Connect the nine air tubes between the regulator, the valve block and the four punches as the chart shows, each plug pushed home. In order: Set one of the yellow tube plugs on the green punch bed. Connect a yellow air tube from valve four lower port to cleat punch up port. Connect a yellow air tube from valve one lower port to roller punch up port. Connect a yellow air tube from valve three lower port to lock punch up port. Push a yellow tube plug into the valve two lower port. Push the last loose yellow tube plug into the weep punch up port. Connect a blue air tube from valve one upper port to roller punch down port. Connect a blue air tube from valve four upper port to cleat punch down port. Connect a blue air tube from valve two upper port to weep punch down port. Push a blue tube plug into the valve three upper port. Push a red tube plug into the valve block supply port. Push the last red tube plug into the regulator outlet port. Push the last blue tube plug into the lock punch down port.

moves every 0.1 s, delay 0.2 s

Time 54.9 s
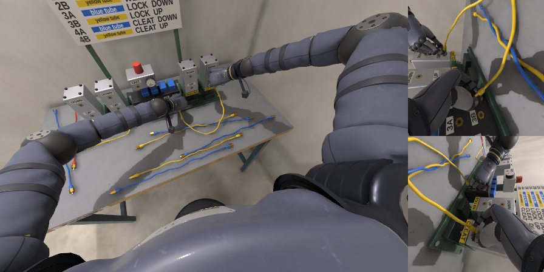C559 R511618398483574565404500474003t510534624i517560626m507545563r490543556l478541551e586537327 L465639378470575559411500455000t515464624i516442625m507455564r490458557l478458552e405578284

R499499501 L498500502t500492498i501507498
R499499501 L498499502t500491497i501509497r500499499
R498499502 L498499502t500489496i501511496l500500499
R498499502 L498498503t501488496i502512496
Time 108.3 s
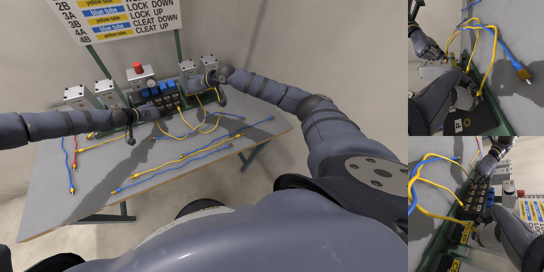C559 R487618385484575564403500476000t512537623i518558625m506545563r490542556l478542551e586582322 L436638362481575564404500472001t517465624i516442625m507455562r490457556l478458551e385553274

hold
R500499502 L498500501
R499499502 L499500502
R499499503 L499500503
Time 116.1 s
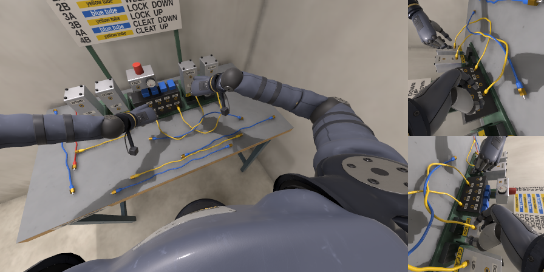C559 R496611373499574567400501497017t515524624i516569626m506543574r490541566l479539560e595580317 L436624346464573557415499448017t515475625i515431625m507456574r490460566l479461560e380541267

R516503487501512499500 L497490481501486501500
R516504487501512499500 L498491480500486501500
R516503488502512499500 L499489481501486502500
R515504489502512499500 L500490481501486502500
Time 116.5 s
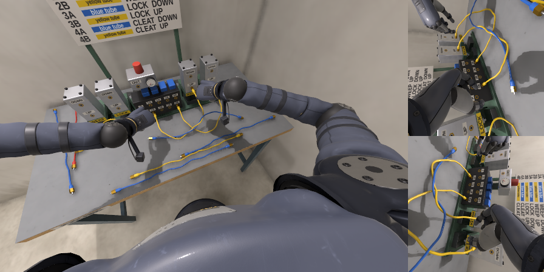C559 R504612368512573568401502516017t515524624i516569626m506543574r490541566l479539560e599583314 L435620336451572549428498431017t515475625i515431625m507456574r490460566l479461560e378544264

R515504489501513499500 L499491481500486502500
R515504488501513499500 L497492481500486501500
R515505488501512499500 L496495480501485501500
R515506488501512499500 L497498479501485502500e510504513
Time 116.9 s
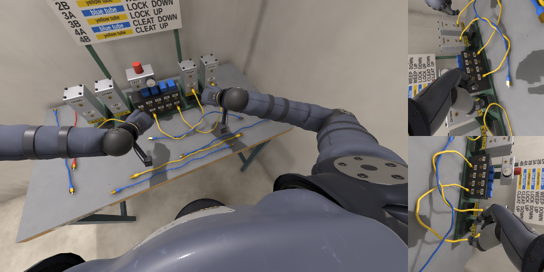C559 R511613363526571566406502534017t515524624i516569626m506543574r490541566l479539560e600586311 L434615328440570538444497417017t515475625i515431625m507456574r490460566l479461560e379544266

R515507488501512499500 L499502480500486502500e512506515
R515509488502512499500 L499506480500486502500e512511515
R515510489502512499500 L498509481500486502500e512515514
R515511489501512499500 L498510482501486502500e511517513
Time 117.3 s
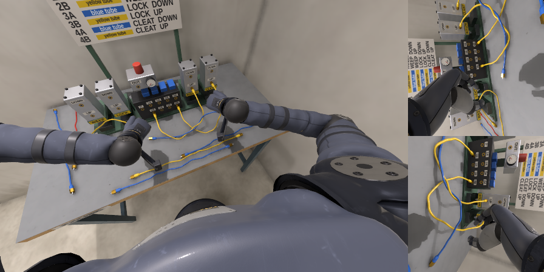C559 R519616357538570561414502551017t515524624i516569626m506543574r490541566l479539560e601589308 L432616318432569525463497407017t515475625i515431625m507456574r490460566l479461560e382547270

R515511488501513499500 L497511481501486501500e512519511
R514510487501513499500e496510497 L497511481500485501500
R515511487501512499500 L497511481500485502500
R516510488501512499500 L497511482500486502500e514510512
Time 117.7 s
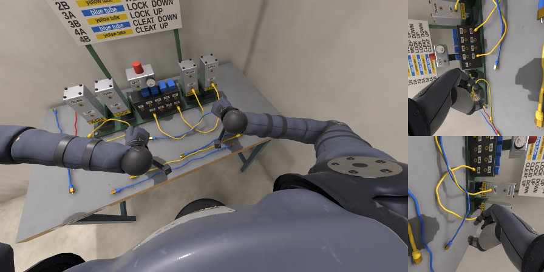C559 R525620353548568555424501564017t515524624i516569626m506543574r490541566l479539560e600593306 L431619310428568512481498402017t515475625i515431625m507456574r490460566l479461560e387553275

R517511487501513499500 L498513481500486501500e524490521
R517510488501513499500 L497512481501486501500e530478525
R516511489501512499500 L496511480501486502500e529482522
R515511489501512499500 L495510480500486502500e524490516
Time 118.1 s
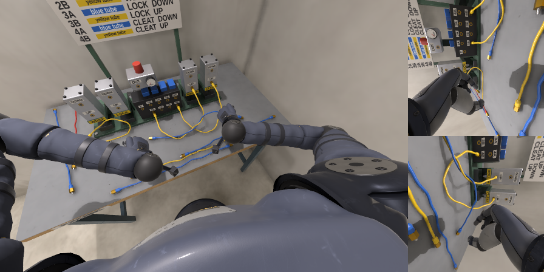C559 R534625346559567545439501579017t515524624i516569626m506543574r490541566l479539560e600596303 L430625300426566495506498400017t515475625i515431625m507456574r490460566l479461560e394556282

R513509490501511499500 L495508482500486501500e519495512
R511508491501510499500 L497508484500488501500e516499509
R509507493501508499500 L498506487500491501500e511501506
R508506495501506499500 L498504491500494501500e506502503
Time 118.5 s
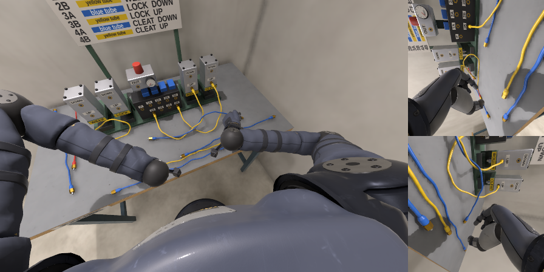C559 R540629341567565535453500588017t515524624i516569626m506543574r490541566l479539560e600600300 L427629291427565480526500403017t515475625i515431625m507456574r490460566l479461560e404551289

L499502496500497500500e503501501
R501501499
L500500500
hold
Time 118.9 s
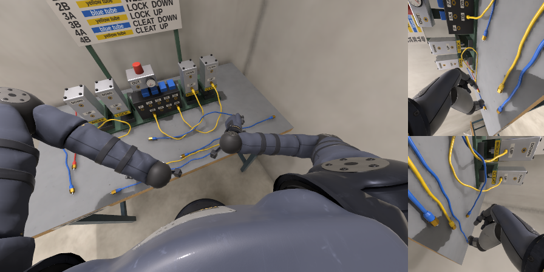C559 R543632339570564531460499592017t515524624i516569626m506543574r490541566l479539560e599602298 L427631288428564475533500406017t515475625i515431625m507456574r490460566l479461560e407552291

Rt500503500i499498500 Lt500498500i500503500
R500503501t500505499i500494499l500500499 L500503500500499500500t500493499i501505499m500500499
R500506501t500502500i500498500 L499506500t500498500i500502500m500501500
R499509500 L500509501500499500500t500494498i500505499m500500499l500500499
R499511500499499500500 L501511502500498500500t499502500i499499501m500500501l500501500
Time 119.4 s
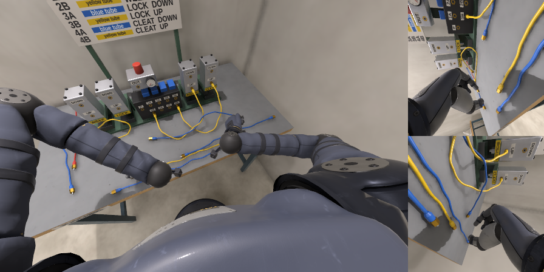C559 R543633340570564531460499592012t515527624i515566625m506543574r490541566l478539559e599602298 L427632288428564474534500406011t516471624i516434625m507456574r490460566l479461560e407552291

R500513501 L500514501499498500500
R501515501l500500501 L500515500500498500500l500500501
R501515500 L501515500500498500500
R501514500 L502515501500498500500
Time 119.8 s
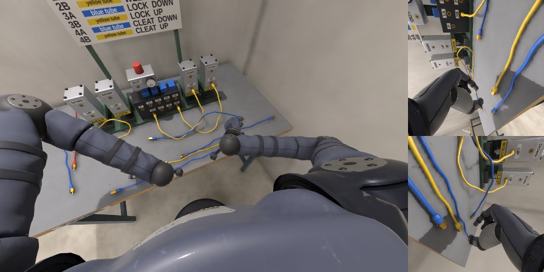C559 R543638340570565531459500591013t515527624i516567626m506543574r490541566l478539559e599603297 L427637288429564472536499407012t515472624i515433626m507456575r490460566l479461560e408556291

R501514501500499500500 L502515502500498500500
R500514501 L501514502e505509501
R500512500 L500513501e505507501
R500511500 L500512500e503507501
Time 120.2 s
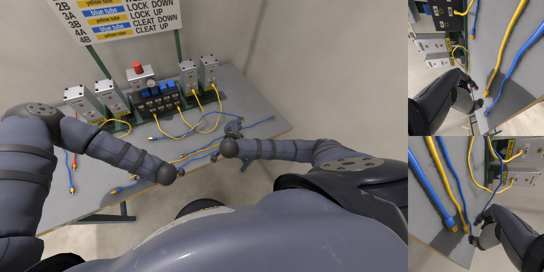C559 R543644340570564532458500591013t515526624i516567626m506543574r490541566l478539560e600604295 L428644289429564469540500408013t515473624i515433626m507456575r490460566l479461560e410562291

R500509500 L500509499500500499500e502506500
R500507500 L500506499
L500503500
Ri500501500
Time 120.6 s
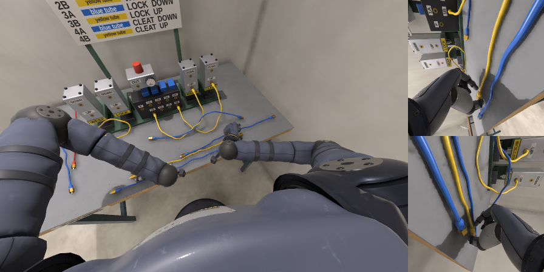C559 R543648340570564532458500591013t515526624i515566626m506543574r490541566l478539560e599605295 L428648289430564469540499408013t515473624i515433626m507456575r490460566l479461560e412564292

hold
hold
hold
R500504499t500504500i500496500 L499499501t500496500i500505500
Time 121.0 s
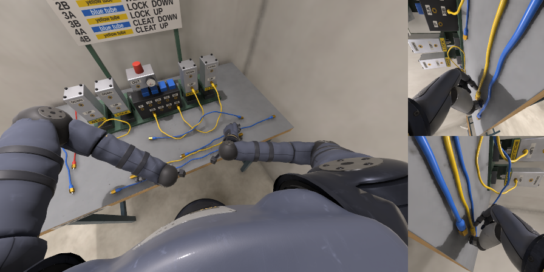C559 R543648341569564532458499591013t515526624i515566625m506543574r490541566l478539560e599605295 L428649289430565469540499408013t515473624i515433626m507456575r490460566l479461560e412565292

R500505499t500510500i501495500 Lt500495500i500506500
Rt500505500i501494500 Lt500495500i500507500
R500505498t500505500i501493500 L500500501t500496500i501506500
Rt500504500i501492499 Lt500496500
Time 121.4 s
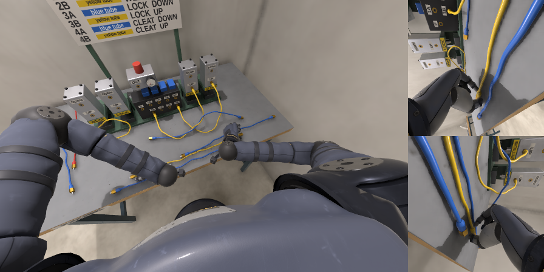C558 R543648341569564533459499591007t515532624i515566626m506543574r490541566l478539560e599605295 L428648289430565469540499408007t515469624i515438626m507456575r490460566l479461560e411564292

Rt500503499i501493498 Lt500496500
Rt501511496i503483495m500500498r500500499l501501498 Lt501495499i501508498m500500499l500500499
Rt501503499i502490498m500501500r500499500l501500499 Lt502487495i503517493m500500497r500499498l500500497
Rt501511496i503481494m500500498r500500498l501500498 Lt502482493i503521491r500500497l501500497
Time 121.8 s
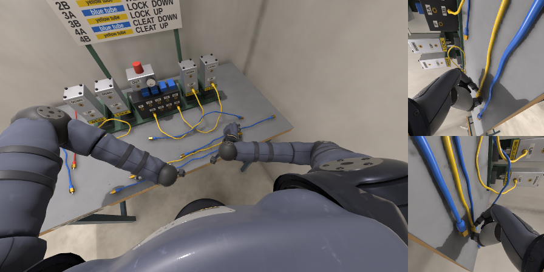C559 R543648341569564533459498591002t515537624i515565626m506543574r490541566l478539560e599605294 L428648289430565469540499408003t515466625i516441626m507456575r490460566l479461560e411564292

Rt502520492i505472489m500500497r500500497l500500497 Lt502486495i503515494m500500497r500500497
Rt503523489i506469486l501500497 Lt502484495m500500497r500500497l501499497
Rt503522490i506470487m500500497r500500497 Lt502483494i503515494m500500497r500500497
Rt503520491i505472488m500500497r500500497l501501498 Lm500500497r500500497l500500498
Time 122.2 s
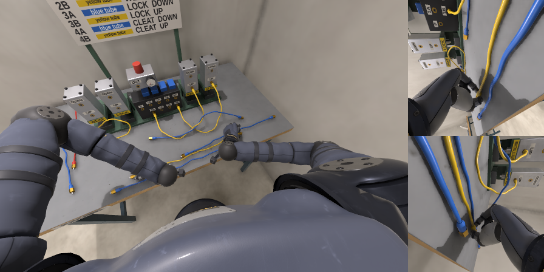C559 R543648341569564533459498591000t515540623i515562626m506544571r490541563l479539557e599605294 L428648289430565469540499408001t515466624i516444625m507456571r490460563l479461557e411564292

R500500498t503519492m500500497l500500498 L501496501t502484494m500500497r500499497l500500498
R499495498t503518492i505473489m500500497r500501497l500500498 L501492501m500500497l500500498
R498488498t503517493i504475490m500500497l500500498 L502487501m500500497r500499497l500499498
R498482498t502514495i503479492m500500497r500501497l500501498e499494506 L502482500
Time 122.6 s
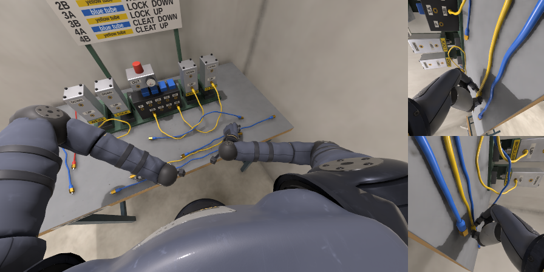C559 R543648340569564532458500591000t515540623i516562626m506544568r490540560l479539554e599605294 L428647289430564469539499408001t515466624i517444625m507456567r490459559l479460554e411564291

R497479498t500507498i502487496m500500497 L503478500t502483494i502517493m500500497r500499498l500499499
R496478499t500505499i501490497m500501498r500501498l500501499 L504476501t503482494m500499498l500499499
R495477498l500501499 L505476502m500499498r500499499
R496476497i501492498r500501499 L504476503r500499499e502480502
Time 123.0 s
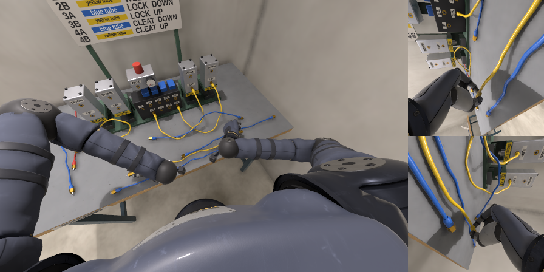C559 R542641339569565532458500591000t515538624i516560626m507544564r490541557l479540552e599604296 L429639290430565470539499408001t515466624i516444625m507456564r490458557l478459552e410559292

R497478498i501493498m500500501r500501500l500501500 L503479503e504480503
R497481499t501506498i501494498r500500501l500500501e498499504 L503481502e502483501
R497485500m500500502e495502503 L502486501e501487500
R497489500t501505498i501494498m500500502r500499502l501499502e495505499 L501490500t502483494i503516494e501491500
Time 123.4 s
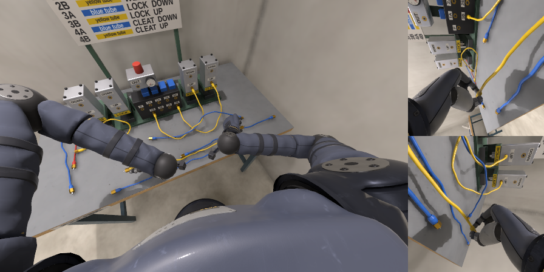C559 R540631339569565532458500591001t515537624i515560626m507545564r490543556l478541551e597603299 L430629291430565470539499408002t515466624i516444625m507455563r490457556l478458551e410551292

R499494500t500506498e497505498
Rt500507498i501492498e499502499
R500500500t500509497i501491497m500500499r499501499l500501499 L500500500
Rm500500498 Lt502485495i502515494
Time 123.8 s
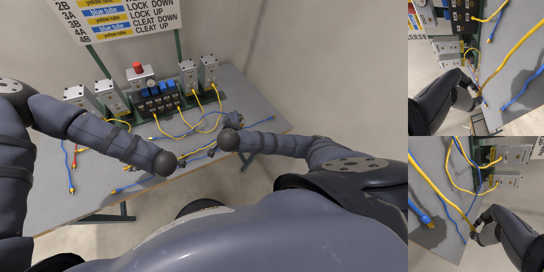C559 R540627339569565532458500591001t515537624i516560626m507544566r490542559l479540553e596604299 L431626291430565469539499408002t515466624i516444626m507455563r490457556l478458551e410547292

Rr500501498 Lt502486495i502514494
R499499500500499500500t501509497l500500499 L499499501
R496498501500498500500i502490497m500501499 L499498502500502500500i502513495
R492497502500495500500 L499497504500505500500t503483494i503515494
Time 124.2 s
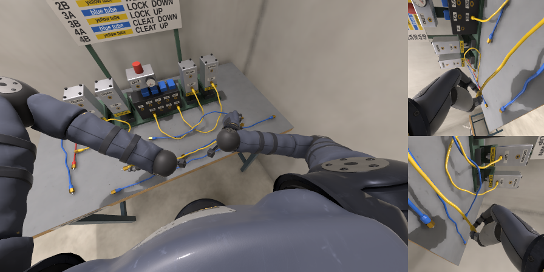C559 R539627339569565532458500591000t515537624i516560625m507544564r490543557l478542552e596604299 L431625291430564469539499408002t515466624i516444625m507455563r490457556l478458551e410547292

R488495502499493500500r499501499 L498496506500507500500t503481493i503518493
R485493503499491501500 L497494507500509499500
R482492504500490501500 L496492509500510499500
R482492504500489501500 L495492510500510499500
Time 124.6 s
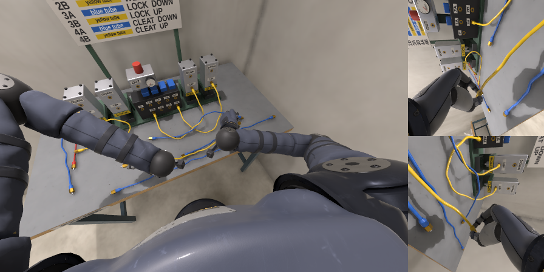C559 R535625340566565537451501587001t515537624i516560626m507545563r490543556l478541551e594604300 L430624293428564475532499405001t516466624i516444625m507455563r490457556l478458551e410545292

R482492504499489501500 L496492510501511499500t502483494i503517493
R482493504499489501500 L497492509501511499500
R482493503500489501500 L497492509500511499500t502485495i503515494e495481494
R482492503500489500500 L496491510500511499500
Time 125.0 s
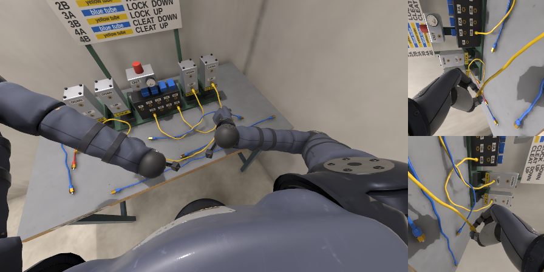C559 R528622342560566546439501579001t515537624i516560626m507545563r489543556l478541551e593603303 L428621297426566486518499402001t516466624i516444625m507455563r490457556l478458551e407538289

R483492504499489500500 L495491510500510499500
R482493504499489501500 L496492510500510499500
R482493504500489501500 L496491510500511499500
R482493504500489501500 L496491510500511499500
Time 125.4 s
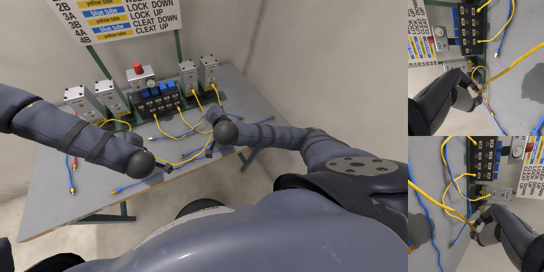C559 R519619344550566555425501566001t515537624i516560626m507545563r489543556l478541551e591602305 L426618303425567499500499400002t516466624i517444626m507455563r490457556l478458551e404531286

R483492505499489501500 L496492510500511499500e481493483
R483492505499489501500 L496492510500511499500e475500480
R482492505499489501500 L494492510500510499500e473502477
R481493504499489501500t501511496i501489497 L493492510501510499500e473503475
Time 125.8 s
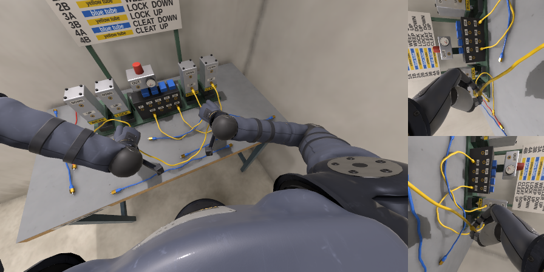C559 R511616346541567562416501555001t515537624i516560626m507545563r489543556l478541551e590600308 L425614307427567510485499401002t516466624i517444625m507455563r490457556l478458551e398525280

R481495504500489501500t501512496 L494494509501511499500e474505474
R482499504500489500500t501513496i501487496 L495495509500511499500e475507474
R483502505499488500500i502487496 L495497509500511499500e476509474
R483504505499488501500t501508497i502491497 L494499510500511499500e477511474
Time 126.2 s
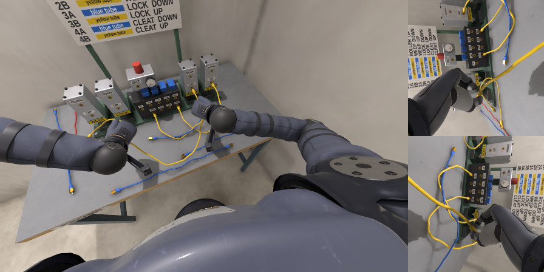C559 R502613348528568568407500538000t515538624i515560626m507545563r489543556l478541551e588598311 L422610313431568523468499405002t516466624i517444625m507455563r490457556l478458551e387526269

R483506506499489501500i502490497 L494500511499511499500e479512473
R482508506499489500500t501506498i501493498 L493501511499511499500e481513473
R481509506499489500500t501508497i501492497 L494503510500511499500e483515474
R481509506499489501500t501511496i501489496 L494503510500510499500e485515476
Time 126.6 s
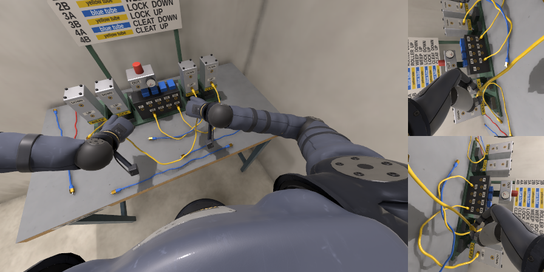C559 R493615351516569570402501521000t515537624i516560626m507545563r489543556l478541551e588596312 L420610318436569534452499412002t516466624i517444625m507455563r490457556l478458551e377530258

R481509506499489501500t501510497i501491497 L494502510499510499500e487513477
R481508506499489500500t501513496i502487496 L493501510499511499500e488512477
R482508506499489500500i502488496 L493502510500511499500e490512478
R483508507499489500500t501514495i502485495 L493503510500511499500e492511481
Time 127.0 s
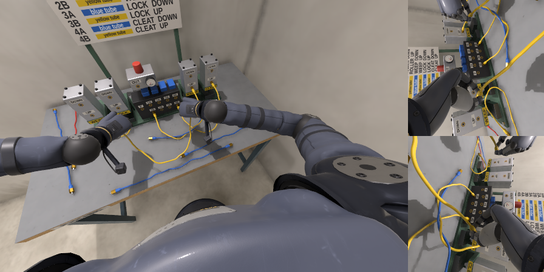C559 R484619353504570571400501505000t515537624i516560625m507545563r489543556l478541551e585596314 L418611323443570542439498421002t516466624i517444625m507455563r490457556l478458551e370536248

R482509507499489500500t502515494i503484494 L494502510499511499500e494510484
R481509507499489501500t501512496i502487496 L494501511499511499500e495507487
R481510506498489501500t501510497i502489497 L494502511500510498500t503484495e496506489
R481509506499489500500t501511496i502487496 L494502510500510498500e498504493
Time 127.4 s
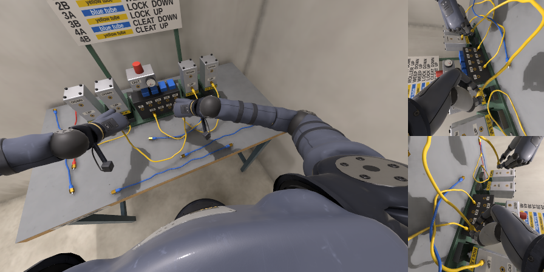C559 R476623356493571570401501488000t515538624i516560626m507545563r489543556l478541551e582594317 L415612327451571551427498432002t516466624i517444625m507455563r490457556l478458551e367541239

R480508506499489500500t501513495i502486495 L494503510499511499500e499502496
R481509506499489500500t501510496i502489496 L494503511499511499500e500500499
R482511506499489500500t501508497i502491497l500501499 L494503511499511499500e501497502
R484511509499491500500t500507498i501493498 L494502512500510499500e503492507
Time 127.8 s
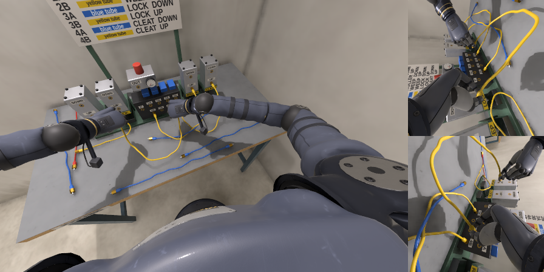C559 R466628359481573566404501472000t515538624i516560626m507545563r489543556l478541551e577591321 L413614332461572557417499445001t516466624i517444625m507455563r490457556l478458551e366543236

R486513511499493501500t501509497i501492497l501500500 L493503514500509499500t502485495i501514495e505486512
R489515514 L492505515499507500500
R492517515500498500500i501491498 L490505518
R494516513t501510497i502490498 L491506517500501500500t502487496i502513495
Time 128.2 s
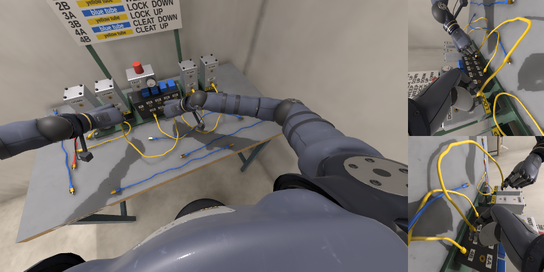C559 R459633363473573563408500460000t515538624i516560625m507545563r489543556l478542551e571588324 L410615338471573562410500457001t516466624i516443626m507455563r490457556l478458551e367539239

R495512509500500500500i502489497 L493505514
R497508505 L496503509t502488496i502512495
Rt501508497i501491497 Li502511496
Rt500507498i500493498 Lt502487496i502512496
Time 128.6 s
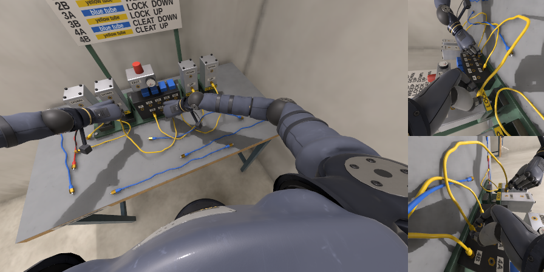C559 R456639368473573562409500459000t516538624i516560626m507545563r489543556l478542551e565589325 L406617345472573562409500459002t516466624i516444626m507455563r490457556l478458551e370536246

Rr500499500 L500499499t502485495i503514495
Rt500506498i501493498m500499501r500499501l500500501 Li503515494
Ri501494498m500499502
R500499501499500500500t500505498r500500501l500499502 L500500501t501486495i501514494
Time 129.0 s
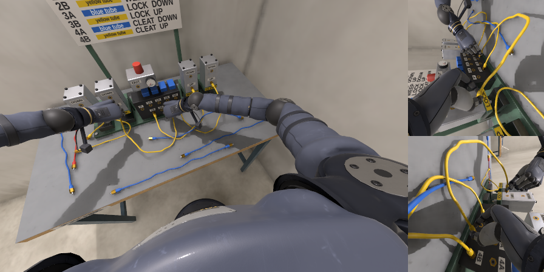C559 R456640368473573562409500460000t515538624i515560626m507545563r489543556l478542551e565589325 L406618346472573562409499459001t517465624i517443626m507455563r490457556l478458551e370536247

R500498501498500499500m500500502r500500501 L499499502500501500500
R500497502498500499500t500506498i501493498 L499499502500502500500t501484494i502515494
R500498502498500499500t500508498i501492498m499500500l501500500 L500498503499502500500t502483494i503517494
R500497503497500499500t501509497i502491497m500500499r500500499l501501499 L500498503499502500500t502482493i503518493
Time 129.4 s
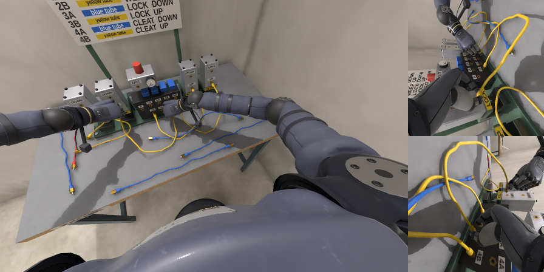C559 R456639369473575561409500460000t515537624i516560626m507544565r490542558l478541553e565588326 L406617346472573562408499460001t516465624i516443625m507455563r490457556l478458551e371535248

R501497503497500499500m500500498 L499497503500502500500
R501497503497500499500t501508497i501491497r500501498l500501499 L498498502500502500500t502484494i503517493
R500498502497500499500 L498498502t501485495i503516494
R500498502498500499500m500501499l500500499 L499499502499501500500t501486495i503515494
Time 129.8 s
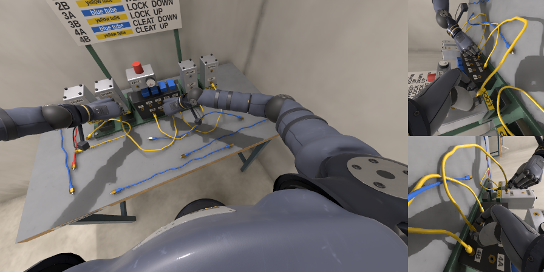C559 R457639370475578558409500460000t515538624i516560626m507544564r490543557l478542552e563586327 L405617347474574563407499463001t516465624i516443626m507455563r490457556l478458551e372532250

R501498501499500499500t501509497i502490497
Lt501487495
Lt501486495
hold
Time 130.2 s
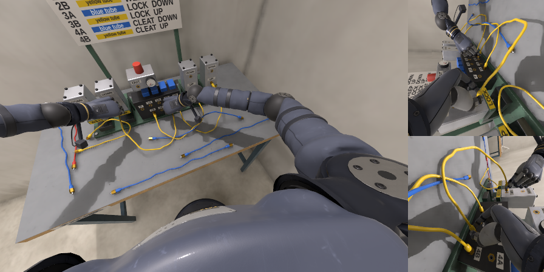C559 R457638370476579556409500460000t515538623i516560626m507545563r490543556l478542551e563585327 L405616348475574562407499464001t516465624i517443626m507455563r490457556l478458551e374529252

L500500500t501483494i502517493
R499500501
R499501502 L501500501t502482494
R499501502 L501501502
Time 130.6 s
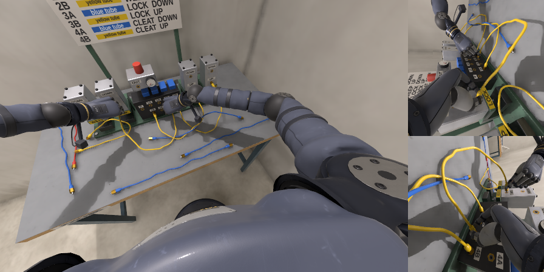C559 R457638370476579556409500460000t515538623i516560626m507545563r490543556l478542551e563585327 L405616348475574562407499464001t516466624i516444625m507455563r490457556l478458551e374529253

R500501502 L501501502
R500501502 L500500502t501484494
R500500503 L499500503
R499499503 L499500504i503516494
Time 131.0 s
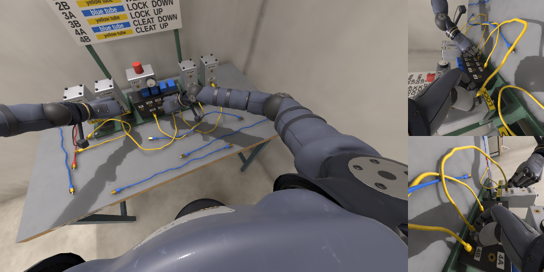C559 R456638371476579556409500460000t515538623i516560626m507545563r490543556l478542551e562585327 L405617349475574562407499464001t517465624i516444625m507455563r490457556l478458551e374530253

R499497503 L499499504
R499498503t500501500i500497499m500499501r500500501l501500501 L498499504
R499499503t500502500i500496499r500499501 L497500504
R499501503t500503499i500495498m500499502r500499501 L496500505t499485495
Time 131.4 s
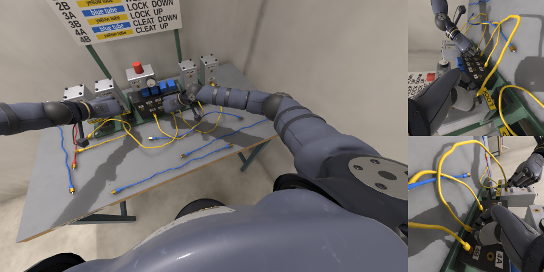C559 R456637373476579556409500460000t516543622i517554624m507545563r490543556l478542551e561585328 L405617350475574562407499464001t517465623i517443626m507455563r490457556l478458551e375530254

R499501504t499495502i499503502m499499510r500497509l501497508 L495501505
R499501504m500499507r500498506l500498505 L495501505501500500500
Rm500500504
Ri500501500m500500502r500500502l500500502
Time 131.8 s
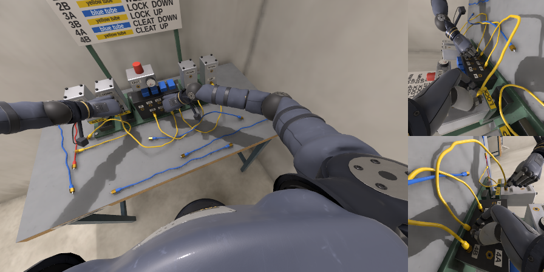C558 R456637374476579556409500460000t515540623i516555625m506543570r490540562l479539556e560585328 L404617350476574562407499465001t518465623i517443626m507455563r490457556l478458551e375529255

hold
Rm500500502r500500502
Rm500500502l500500501
Rr500500501
